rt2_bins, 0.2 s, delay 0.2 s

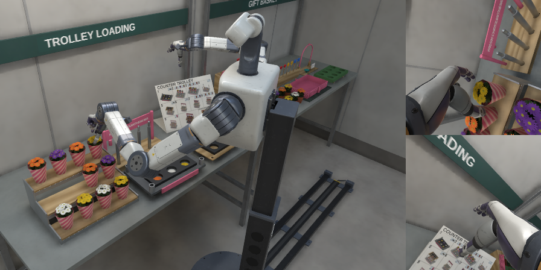R 579 -480 485, 37 -21 -91, 78 -45 43, 96, tips 15 -12 123, 21 106 124, 4 106 125, -13 107 122, -28 104 102. L 698 111 267, 34 26 -91, -61 79 0, 81, tips 15 1 124, 23 -94 125, 6 -95 125, -10 -40 66, -21 -39 59. Base. Camera -211 1174 1132, 29 -80 -53, -93 -37 6

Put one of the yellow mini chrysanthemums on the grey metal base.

0 128 128 128 128 128 128 0 128 128 128 128 128 128 128 128 128 128 128 128 128 128 128 128 128 120 128 128 128 39 128 128 128 128 128 128 128 128 128 128 128 128 128 128 128 128 128 128
